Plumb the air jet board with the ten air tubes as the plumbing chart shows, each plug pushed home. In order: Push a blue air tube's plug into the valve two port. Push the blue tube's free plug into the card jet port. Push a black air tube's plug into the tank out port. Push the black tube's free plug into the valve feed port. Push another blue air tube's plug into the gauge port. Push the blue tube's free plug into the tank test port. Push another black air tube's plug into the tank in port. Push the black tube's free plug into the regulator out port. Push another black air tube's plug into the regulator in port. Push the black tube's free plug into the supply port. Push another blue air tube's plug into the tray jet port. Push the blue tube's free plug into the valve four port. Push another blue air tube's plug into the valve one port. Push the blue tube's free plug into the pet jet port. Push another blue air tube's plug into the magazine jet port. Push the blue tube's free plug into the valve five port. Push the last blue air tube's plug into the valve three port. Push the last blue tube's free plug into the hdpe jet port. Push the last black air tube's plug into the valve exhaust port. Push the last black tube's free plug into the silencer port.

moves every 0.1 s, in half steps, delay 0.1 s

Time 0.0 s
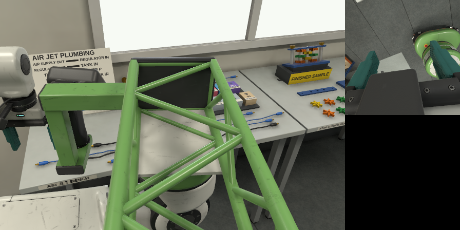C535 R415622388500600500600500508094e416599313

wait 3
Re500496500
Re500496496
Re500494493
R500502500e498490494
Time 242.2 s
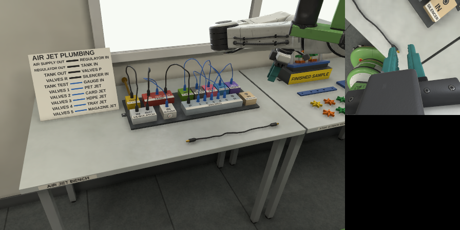C535 R610636519483598503519500598021e546577481

hold
hold
R502522496497492483505
R505548492495484465504
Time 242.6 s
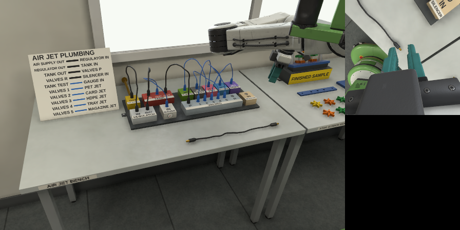C535 R610637518487599502517501599021e545580478

R505570485495476451500e473584394
R509578477496474446503e480594371
R520570464499472442500e494600355
R531556455502472440505e512600346
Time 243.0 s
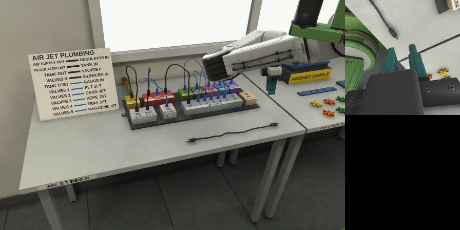C535 R613652513525597500498501600025e541599453

R533552458505472440500e532596340
R526558467508472441504e552588342
R517574478510472441500e572582352
R506588487512474445500e586574377
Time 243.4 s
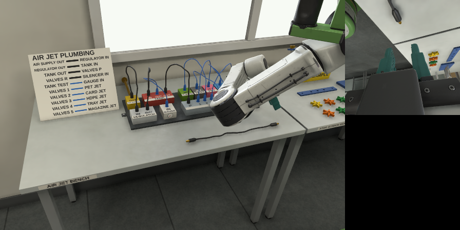C535 R618665506562577514478500598032e552618421

R502586496510480460500
R506572501508488476500
R507542503504494488500
hold
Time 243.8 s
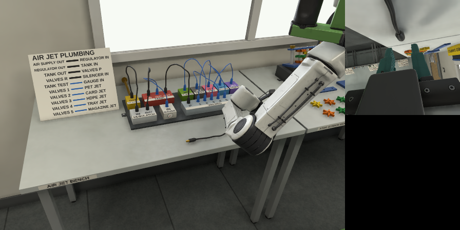C535 R619680506575561525468500595032e565627411

hold
hold
hold
R506510498498502501491
R512522500
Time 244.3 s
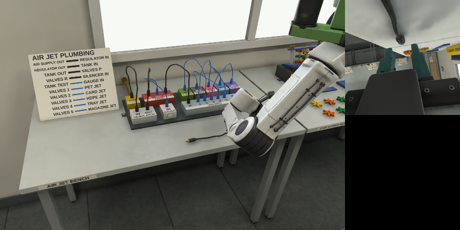C535 R619680506575561525468500595032e565627411

R513526501499502503500
R508522502
R506512501
R503504501500500500477
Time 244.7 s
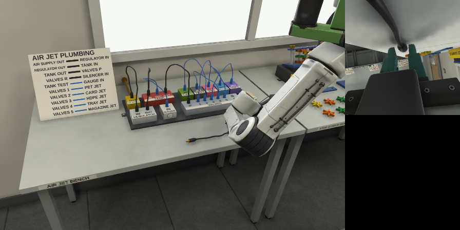C535 R621685506575562524469500595023e567629412

hold
hold
hold
R499496503499500503500
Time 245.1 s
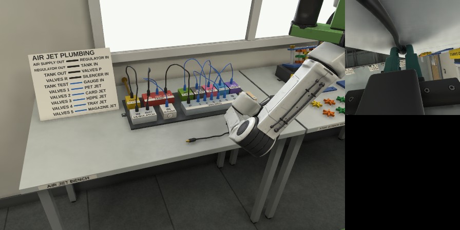C535 R622685506575562524469500595015e567629412

R498478508497500514500
R496458517491500527500
R495450527486500545500
R494452535481500557500
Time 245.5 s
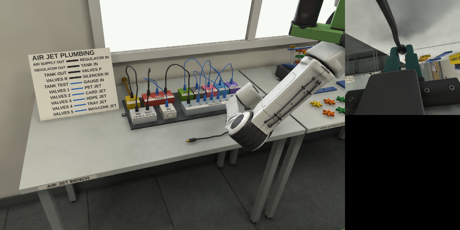C535 R621678509562576520469501595015e559624420

R493456542480500562500
R495458544480500562500
R496464543480498562500e497452667
R498468542480498562500
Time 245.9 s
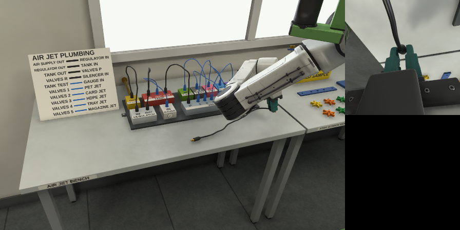C535 R619670518522597506469501595015e553615451

R499470543480500562500
R501472542480500562500
R501476542481500564500
R497480544481502564500e594444630
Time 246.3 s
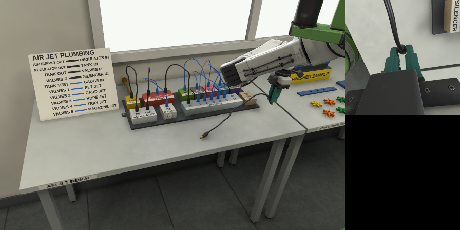C535 R619664527477597492468500595015e565604484

R483482548482504561500e590432616
R462484552483508556500e577416600
R435488555489512538500e535422563
R415490553495516518500e490444521
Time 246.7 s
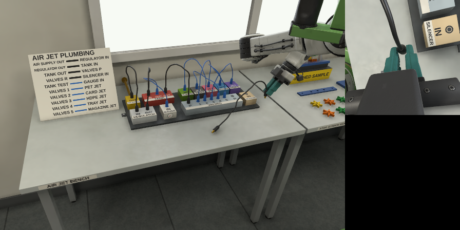C535 R612661538442580484473500596015e580589504

R401496549499518506500e454464491
R395500547500520500500e446470482
R394504546500520500500e447474479
R402510540500518500500e457480480
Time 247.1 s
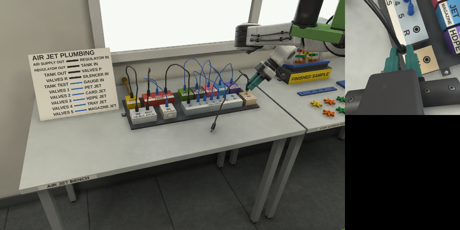C535 R590661548439579491487501599015e570582501

R437530528500514500500e480500487
R474544514
R498534504
R501512502502502499500
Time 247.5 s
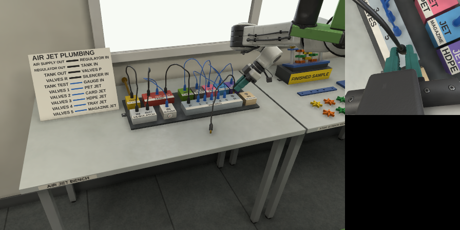C535 R581668552438578495493501600015e569584500

hold
hold
hold
hold
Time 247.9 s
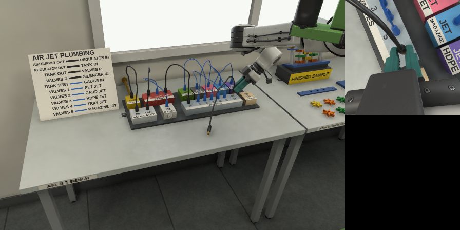C535 R581668552439579496493500600015e568584499

hold
hold
hold
R500500500
R498502501
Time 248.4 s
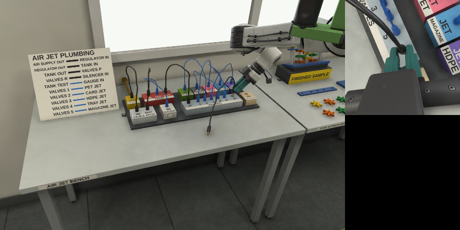C535 R581668552439579496493500600015e568584499

R497506502
R498510501
R500512500
R500512500
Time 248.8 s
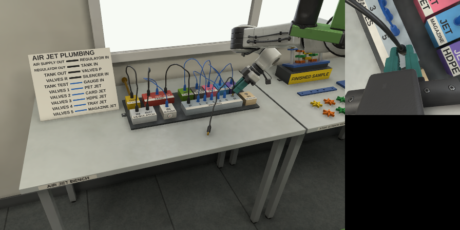C535 R581670552439579496493500600015e569585499

R500512500
R499512498
R501512497
R501512497
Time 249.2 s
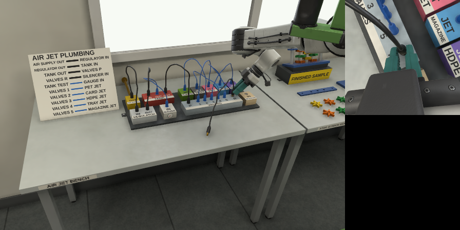C535 R581672553438579496494500600015e569586499

R499514498
R499514498
R499516498500500500500
R499518498
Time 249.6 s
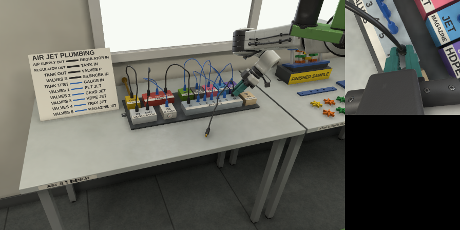C535 R581674553438578496493500600015e571588499

R499516498
R499516498
R499520498
R499522498
